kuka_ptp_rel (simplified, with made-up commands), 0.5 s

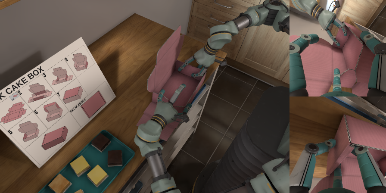R joints 89 38 -94 110 -130 88 144, 521 -128 895, 25 14 -96, 8 98 16, 42, tips 0 -13 148, 5 7 146, -57 33 153. L joints 37 44 -40 98 -64 62 142, 482 80 959, 6 -100 -6, -80 -1 -60, 115, tips 0 62 150, 46 -27 146, -69 -43 146. Torso joints 326. Base. Camera 246 633 1686, 37 -50 -78, -80 -61 1

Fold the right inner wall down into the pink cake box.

R: PTP_REL {A1 0.02, A2 0.03, A3 0.00, A4 0.13, A5 -0.05, A6 0.04, A7 0.09}
R: GRIP(27.6)
L: PTP_REL {A1 1.90, A2 0.54, A3 -0.23, A4 2.38, A5 -0.21, A6 -1.77, A7 4.12}
L: GRIP(113.2)
L: SET_thumb({thumb_x 0.0, thumb_y -2.5, thumb_z -0.2})
